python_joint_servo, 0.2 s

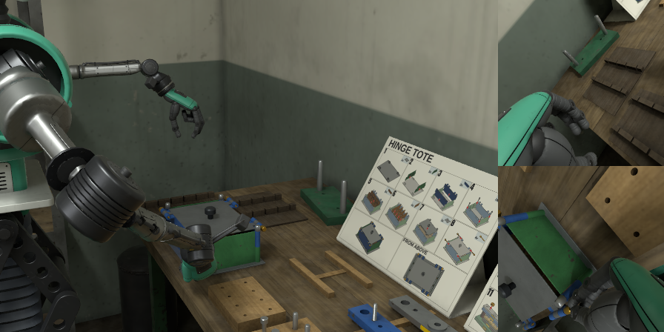R joints 32 65 -77 104 127 -24 66, 351 -103 80, 0 100 -3, 34 -2 -94, 0, tips 15 42 124, 23 50 125, 6 49 125, -9 41 60, -21 40 54. L joints 34 69 -34 87 84 -55 -19, 515 410 203, 0 1 -100, -91 42 0, 31, tips 15 -24 124, 23 -70 125, 6 -70 125, -10 -40 66, -21 -39 60. Torso joints 419. Base. Camera -39 -1276 664, 39 87 -31, 91 -41 0
right.servo_j([0.567, 1.135, -1.342, 1.810, 2.210, -0.427, 1.156])
right.gripper.move(0.000)
right.move_thumb(0.015, 0.042, 0.124)
right.move_index(0.023, 0.050, 0.125)
right.move_middle(0.006, 0.049, 0.125)
right.move_ring(-0.009, 0.041, 0.060)
right.move_little(-0.021, 0.040, 0.054)
left.servo_j([0.594, 1.207, -0.591, 1.523, 1.465, -0.969, -0.337])
left.gripper.move(0.031)
left.move_thumb(0.015, -0.024, 0.124)
left.move_index(0.023, -0.070, 0.125)
left.move_middle(0.006, -0.070, 0.125)
left.move_ring(-0.010, -0.040, 0.066)
left.move_little(-0.021, -0.039, 0.060)
torso.move(0.419)
base.move(0.000, 0.000, 0.000)

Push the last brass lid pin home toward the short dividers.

right.servo_j([0.533, 1.160, -1.302, 1.795, 2.261, -0.462, 1.095])
right.move_thumb(0.016, 0.049, 0.121)
right.move_index(0.022, 0.047, 0.123)
right.move_middle(0.006, 0.046, 0.124)
right.move_ring(-0.010, 0.041, 0.059)
right.move_little(-0.021, 0.041, 0.053)
left.servo_j([0.594, 1.208, -0.591, 1.524, 1.465, -0.968, -0.336])
left.gripper.move(0.030)
left.move_middle(0.006, -0.069, 0.125)
left.move_ring(-0.010, -0.041, 0.066)
